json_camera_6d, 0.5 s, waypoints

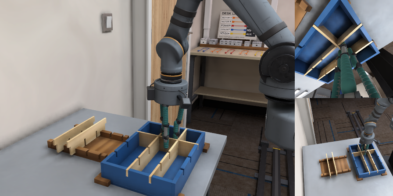R 68 138 836, -1 95 32, 43 -29 86, 26. Base. Camera 447, 0 -95 -32
{"arm": {"position": [0.068, 0.138, 0.836], "rotation": [-0.905, -0.146, 0.399, 0.425, -0.288, 0.858], "gripper": 0.026}, "base": [0.000, 0.000, 0.000]}

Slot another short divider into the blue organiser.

{"arm": {"position": [0.056, 0.086, 0.823], "rotation": [-0.932, -0.122, 0.340, 0.361, -0.301, 0.883], "gripper": 0.042}, "base": [0.000, 0.000, 0.000]}
